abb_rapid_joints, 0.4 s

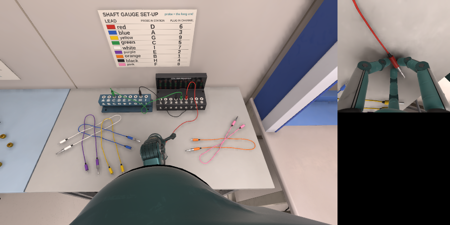R joints -2 -12 122 -10 -72 -166, 371 -8 875, 0 0 -100, -98 22 0, 20, tips 0 -18 152, 16 9 152, -16 9 152. Torso joints 752. Base. Camera 99 -14 1635, 55 -11 -83, -20 -98 0
MoveAbsJ [-2.0,-11.7,122.5,-9.8,-71.9,-165.5], vmax, fine, tool0;
g_MoveTo 19.9;
Set_thumb [0.0,-18.2,152.2];
Set_index [16.1,9.3,152.1];
Set_middle [-15.5,9.0,152.1];
Set_torso [752.2];
Set_base [0.0,0.0,0.0];

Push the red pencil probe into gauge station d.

MoveAbsJ [-1.9,-11.7,122.0,-9.8,-71.8,-165.5], vmax, fine, tool0;
g_MoveTo 12.5;
Set_thumb [0.0,-11.1,152.4];
Set_index [16.1,9.8,152.1];
Set_middle [-10.9,6.6,152.2];
Set_base [-0.1,0.0,0.0];
